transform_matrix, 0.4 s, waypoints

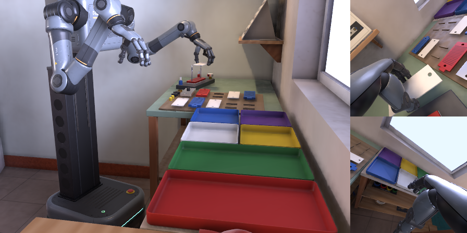R 453 -247 1042, 0 0 -100, 100 0 0, 96, tips 17 -13 122, 29 106 123, 6 107 125, -18 107 121. L 411 490 952, 0 1 -100, -100 -2 0, 51, tips 17 -12 124, 27 -79 125, 6 -80 125, -13 -42 57. Base. Camera 1195 -1297 1198, -46 85 -28, 88 48 0
right matrix: 0.000 1.000 -0.001 0.453 1.000 0.000 0.001 -0.247 0.001 -0.001 -1.000 1.042; gripper: 0.096; thumb: 0.017 -0.013 0.122; index: 0.029 0.106 0.123; middle: 0.006 0.107 0.125; ring: -0.018 0.107 0.121
left matrix: 0.024 -1.000 0.003 0.411 -1.000 -0.024 0.005 0.490 -0.005 -0.004 -1.000 0.952; gripper: 0.051; thumb: 0.017 -0.012 0.124; index: 0.027 -0.079 0.125; middle: 0.006 -0.080 0.125; ring: -0.013 -0.042 0.057
base: 0.000 0.000 0.000

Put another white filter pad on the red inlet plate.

right matrix: 0.000 1.000 0.000 0.453 1.000 0.000 0.000 -0.247 0.000 0.000 -1.000 1.042
left matrix: -0.002 -1.000 -0.001 0.347 -1.000 0.002 0.008 0.550 -0.008 0.001 -1.000 0.955; gripper: 0.036; thumb: 0.018 -0.026 0.123; index: 0.026 -0.073 0.124; middle: 0.006 -0.073 0.124; ring: -0.013 -0.041 0.058
